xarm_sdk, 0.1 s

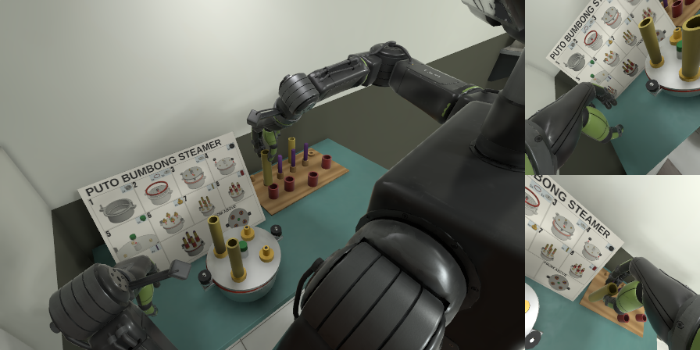R 470 -29 1068, 1 0 -100, 100 -9 1, 19, tips 15 29 124, 24 63 126, 6 63 124, -10 42 56, -22 42 51. L 368 369 972, 0 0 -100, -93 36 0, 41, tips 15 -19 124, 23 -75 125, 6 -75 125, -10 -40 66, -22 -39 60. Base. Camera 11 356 1470, 61 -49 -62, -66 -75 -6
right.set_servo_cartesian([469.6, -29.5, 1068.1, 179.3, 0.1, 85.1])
right.set_gripper_position(164)
right.move_thumb(15.0, 29.4, 124.0)
right.move_index(24.0, 63.2, 125.7)
right.move_middle(5.9, 62.6, 124.2)
right.move_ring(-10.5, 42.2, 56.0)
right.move_little(-21.9, 42.0, 51.1)
left.set_servo_cartesian([368.5, 369.1, 972.3, -180.0, 0.1, -110.8])
left.set_gripper_position(359)
left.move_thumb(15.1, -19.3, 124.0)
left.move_index(23.4, -74.7, 125.3)
left.move_middle(6.5, -75.0, 125.0)
left.move_ring(-9.7, -40.0, 66.5)
left.move_little(-21.5, -39.4, 60.0)
base.move(0.0, 0.0, 0.0)

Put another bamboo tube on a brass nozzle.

right.set_servo_cartesian([450.9, 7.5, 1068.8, 179.4, -0.2, 91.5])
right.set_gripper_position(33)
right.move_thumb(16.5, 40.0, 121.1)
right.move_index(22.1, 54.2, 122.7)
right.move_middle(5.9, 59.7, 123.1)
right.move_ring(-10.5, 43.2, 56.0)
right.move_little(-21.2, 41.2, 50.8)
left.set_servo_cartesian([368.7, 369.1, 972.1, -180.0, 0.2, -110.8])
left.set_gripper_position(361)
left.move_thumb(15.2, -19.1, 124.1)
left.move_index(23.4, -73.9, 124.8)
left.move_middle(6.0, -75.0, 125.1)
left.move_ring(-9.7, -40.5, 66.1)
left.move_little(-21.4, -38.9, 59.7)
base.move(0.1, -0.1, 0.0)
